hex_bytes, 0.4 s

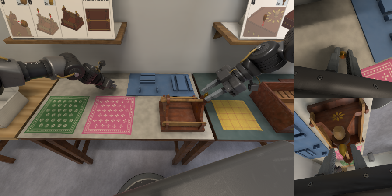R 251 371 332, -57 82 0, -1 0 -100, 36. L -209 507 527, 29 82 50, 86 0 -51, 17. Base. Head -15 50. Camera 547, 0 77 64, 100 0 0

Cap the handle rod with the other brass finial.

8047FC7C1800800800AC78419A967772680493BEEC800800800800800
